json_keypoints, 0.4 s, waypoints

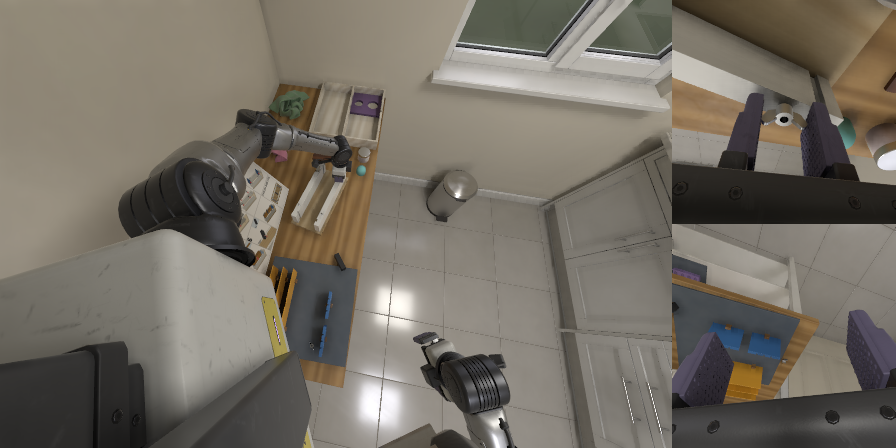R 357 -130 1190, 0 0 -100, 0 -100 0, 94. L 383 568 965, 0 0 -100, 46 89 0, 33. Base. Head 70 69. Camera 179 53 1807, 12 34 -93, 94 -34 0
{"right": {"points": [357.1, -129.9, 1310.4, 357.1, -72.8, 1190.4, 357.1, -186.8, 1190.4]}, "left": {"points": [383.1, 568.1, 1084.9, 395.5, 592.2, 965.0, 370.8, 544.8, 964.8]}, "base": [0.0, 0.0, 0.000], "head": [1.223, 1.201]}

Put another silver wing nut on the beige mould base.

{"right": {"points": [356.9, -130.1, 1310.3, 356.9, -73.1, 1190.3, 356.9, -187.1, 1190.3]}, "left": {"points": [381.6, 567.6, 1081.9, 389.3, 574.9, 962.0, 374.3, 560.9, 961.9]}, "base": [0.0, -0.1, 0.000]}
